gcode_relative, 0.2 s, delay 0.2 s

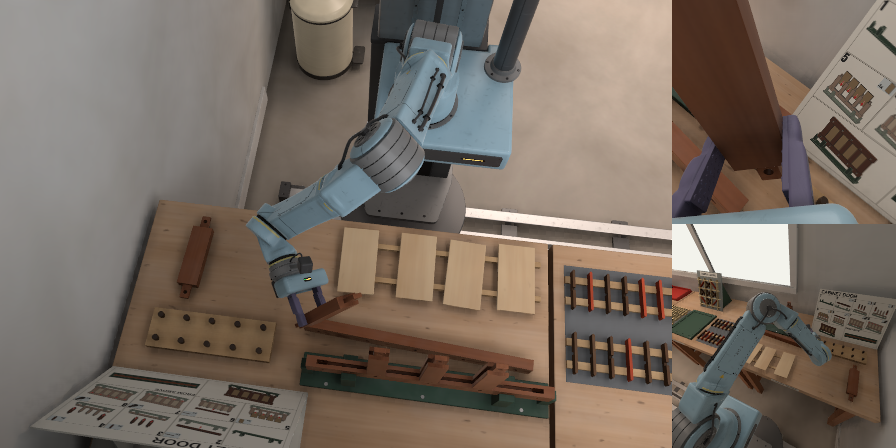R 644 -188 153, 86 47 -18, 49 -68 55, 45. Base. Camera 940 -58 1287, -40 -8 -91, -14 99 -2

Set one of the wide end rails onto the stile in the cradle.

G91 G1 X3.8 Y3.8 Z4.2 A6.8 B0.2 C-5.6 S36.1
